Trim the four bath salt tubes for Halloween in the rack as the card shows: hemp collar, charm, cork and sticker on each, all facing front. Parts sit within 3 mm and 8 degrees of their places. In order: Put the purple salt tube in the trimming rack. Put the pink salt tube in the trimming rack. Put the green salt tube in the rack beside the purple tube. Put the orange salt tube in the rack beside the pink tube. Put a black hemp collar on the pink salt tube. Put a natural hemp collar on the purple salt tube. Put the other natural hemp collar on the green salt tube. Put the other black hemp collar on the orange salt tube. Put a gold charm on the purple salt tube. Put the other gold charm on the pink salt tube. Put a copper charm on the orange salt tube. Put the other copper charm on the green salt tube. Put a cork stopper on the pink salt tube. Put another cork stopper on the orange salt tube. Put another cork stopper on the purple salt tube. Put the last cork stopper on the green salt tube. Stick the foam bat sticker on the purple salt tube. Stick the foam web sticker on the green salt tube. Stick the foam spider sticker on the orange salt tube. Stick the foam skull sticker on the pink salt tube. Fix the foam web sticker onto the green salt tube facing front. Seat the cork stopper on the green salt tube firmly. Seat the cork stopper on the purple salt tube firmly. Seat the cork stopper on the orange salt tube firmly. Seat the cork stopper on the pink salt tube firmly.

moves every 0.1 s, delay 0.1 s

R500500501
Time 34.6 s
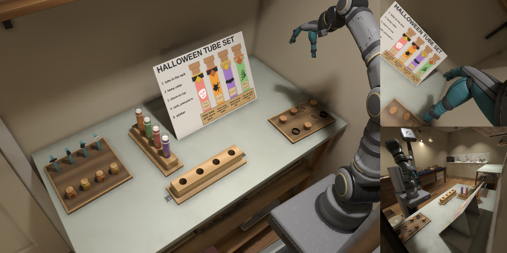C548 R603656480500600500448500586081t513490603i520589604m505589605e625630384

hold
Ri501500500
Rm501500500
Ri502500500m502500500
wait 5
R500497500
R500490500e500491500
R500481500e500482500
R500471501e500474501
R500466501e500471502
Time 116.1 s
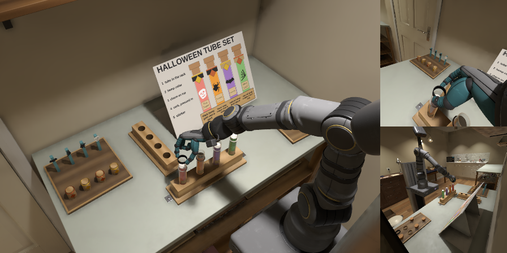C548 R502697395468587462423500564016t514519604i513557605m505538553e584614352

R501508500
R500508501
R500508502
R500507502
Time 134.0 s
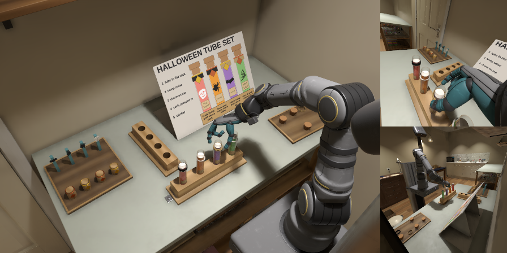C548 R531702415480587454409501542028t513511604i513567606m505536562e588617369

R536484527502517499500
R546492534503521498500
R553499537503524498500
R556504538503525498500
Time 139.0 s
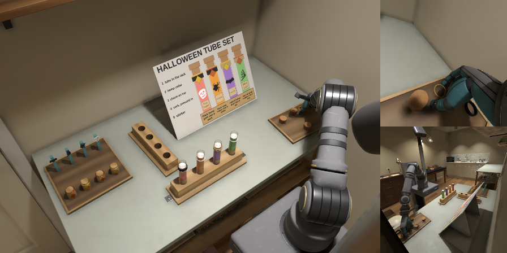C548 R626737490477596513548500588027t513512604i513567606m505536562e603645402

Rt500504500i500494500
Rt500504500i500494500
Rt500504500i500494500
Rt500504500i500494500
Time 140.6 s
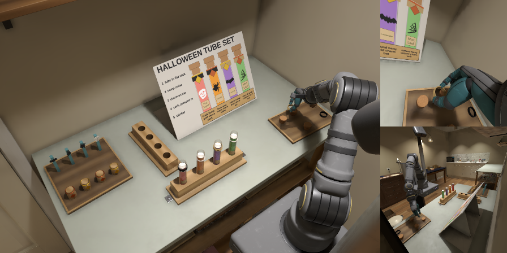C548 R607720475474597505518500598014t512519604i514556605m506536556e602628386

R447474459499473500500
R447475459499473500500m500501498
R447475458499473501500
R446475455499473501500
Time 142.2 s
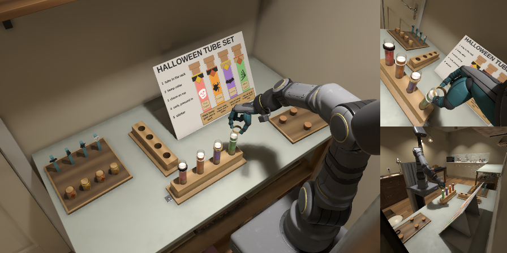C548 R545697425483597481424500565015t513520604i514556605m506538553e588613352

hold
hold
Rt503517495
hold
hold
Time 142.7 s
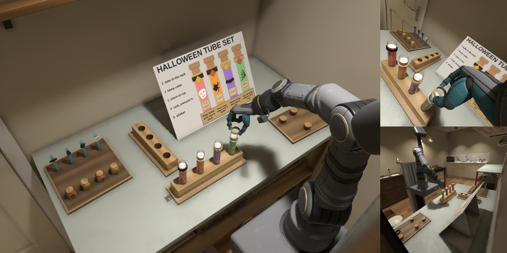C548 R545697424483597480424500564015t513520604i514556605m506538553e588613353

hold
hold
R500500502
hold
hold
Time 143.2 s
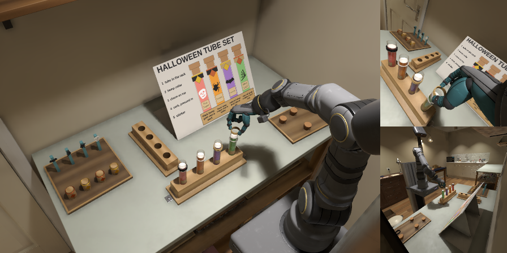C548 R545697424483597480424500564014t514520604i513556605m506538553e588613353

hold
hold
R500500500498499500500
R499502500495499500500
R499503501493500499500
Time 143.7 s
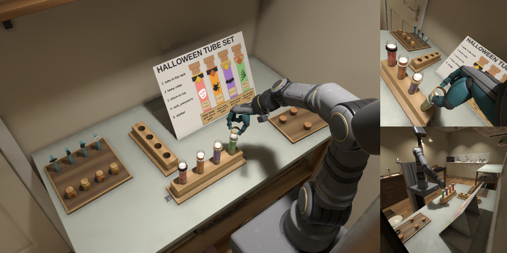C548 R545697424483596480423500564014t514520604i513556605m506538553e588613353

R499505501
R499506501
R499506500498500500500
R499507500
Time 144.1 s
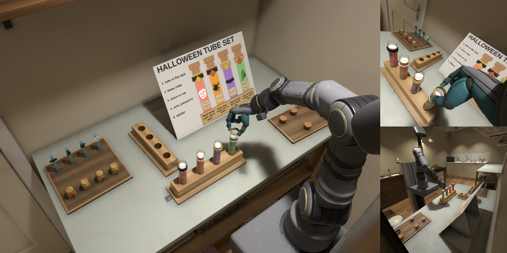C548 R544699424484595474423505564014t514520604i513556605m506538553e588614356

R499507501
R500507501
R500507501t500517496
R500507501
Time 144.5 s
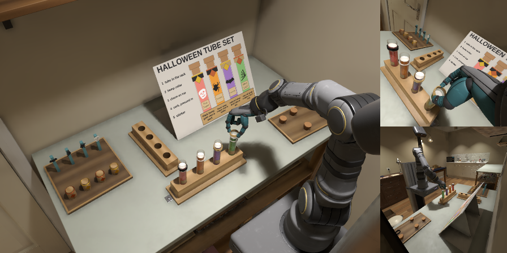C548 R544701424484595473423505564014t514520604i513556605m506538553e589614358

R500507501
R500508501
R500508500
R500508500
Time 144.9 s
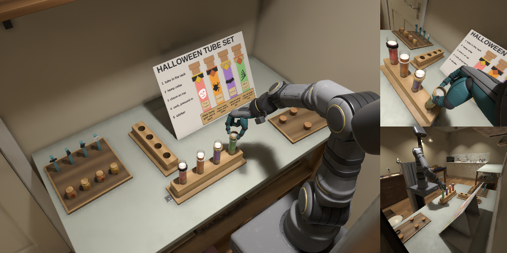C548 R544703424484595473423505564015t513520604i513556605m506538553e589614359

R500507500
R500506500
hold
hold
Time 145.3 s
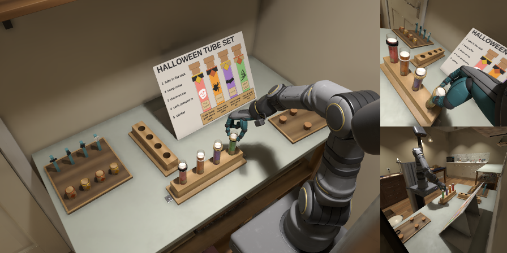C548 R544705424484595473423505564015t513520604i513556605m506538553e589615360

hold
hold
Rt501513497i501487496
Rt500504499i500495499
Rt500499500i500501500
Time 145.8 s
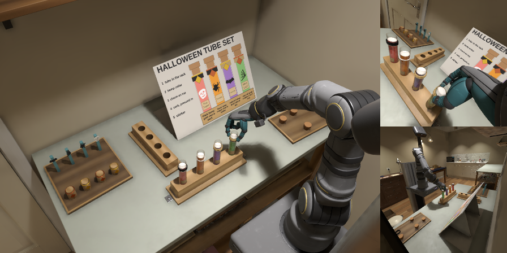C548 R544705424484595473423505564015t513520604i513556605m506538553e589615361

Rt500499500i501501500
Rt500499500i501502500
Rt500498500i500502500
Rt500495500i500506500m500500502
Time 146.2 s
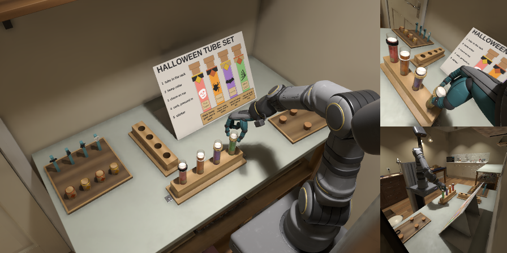C548 R544705424484595473423505564018t513518605i514558606m506538553e589615361

Rt500492500i499509500m500499505
Rt500495500
Rm500500505
Ri500501500m500500505
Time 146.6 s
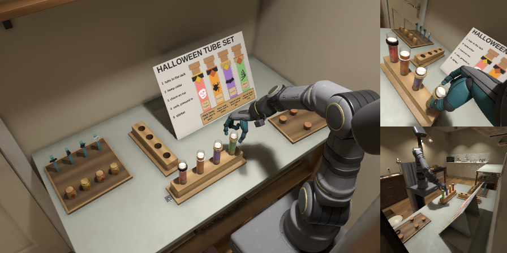C548 R544705424484595473423505564028t513511605i513567606m506537557e589615361

hold
Rm500500503
hold
R501498501
R501487501
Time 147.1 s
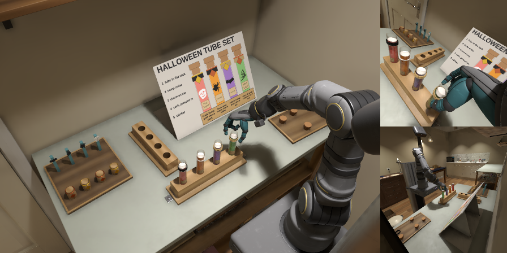C548 R544705424484595473423505564028t513511604i513568606m506537562e589615361

R504476502
R516474509501502499500
R531481518503505498500
R547494527504508498500
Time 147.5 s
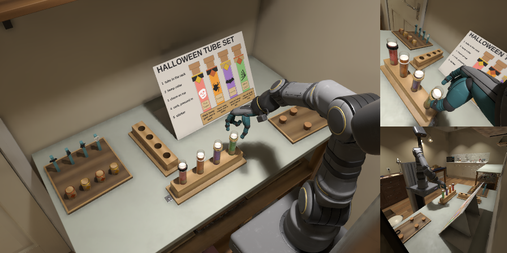C548 R546700425484595474424505565028t513511604i513568606m506537562e589614358

R558505532504509497500
R564513535504510497500
R567517535504511496500
R567520534505511496500
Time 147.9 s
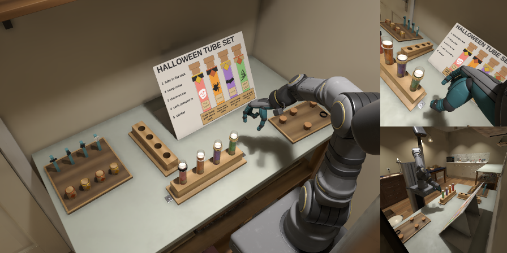C548 R563701434484597479430504572028t513511604i513568606m506537562e591614360

R568521533505511496500
R568521533505511496500
R569521534504511495500
R569520535504511495500
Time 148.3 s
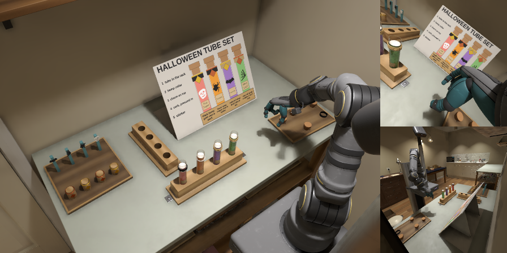C548 R583707445486598486439503579028t513511604i513568606m506537562e595617368

R570521536504511495500
R569521536504511495500
R568523536504512495500
R568523537504511495500
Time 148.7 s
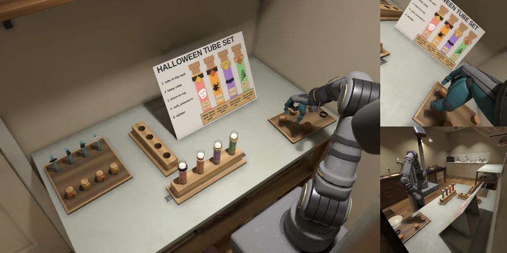C548 R604713456489599491448502586028t513511604i513567606m506537562e602622377

R568522538504512495500
R568522538504511494500
R567523536504511494500
R565523535504511494500
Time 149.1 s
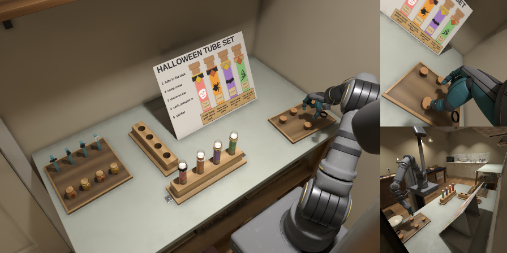C548 R625720467493600495459502591028t513511604i513567606m506537562e609630387

R562523534504511495500
R552521531503510495500
R540519527503508496500
R525513518
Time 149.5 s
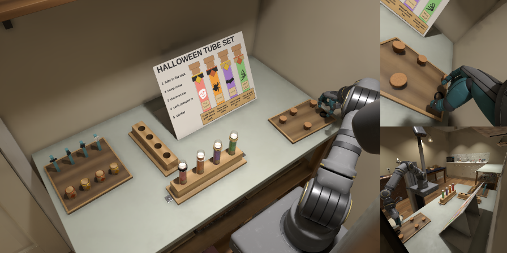C548 R643727477498600498469501595028t513511604i513567606m506537562e617642395

hold
hold
hold
R499500501
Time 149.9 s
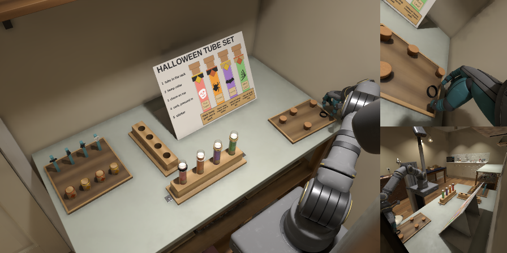C548 R648729481500600500472500596028t513511604i513567606m506537562e619649398

hold
R499501501
R498505503
R497510505
R496514506
R496516505
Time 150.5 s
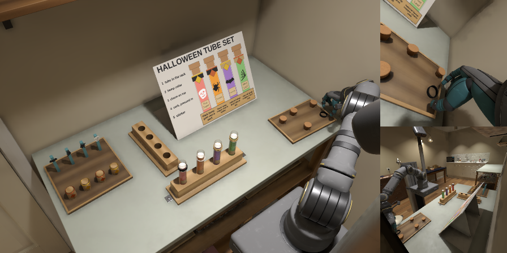C548 R648731481500600500472500596028t513511604i513567606m506537562e619650398

R497517503
R498516502
R499512501
hold
